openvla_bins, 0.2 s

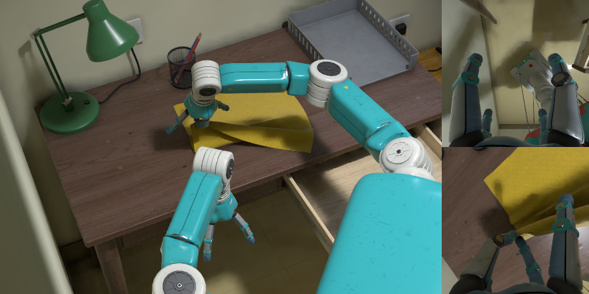R -61 -71 1944, -12 43 90, 45 83 -33, 0, tips 0 -4 124, 85 0 117, 0 9 125, -84 0 118. L -3 185 1620, 6 69 72, 37 -68 63, 126, tips 0 73 123, 73 0 123, 0 -73 123, -73 0 123. Camera 2197, -6 -69 -72

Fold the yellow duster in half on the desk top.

118 113 147 143 120 131 1 128 128 128 128 128 128 128 128 128 128 128 128 128 128 128 128 128 128 255 128 128 128 128 128 128 128 128 128 128 128 128
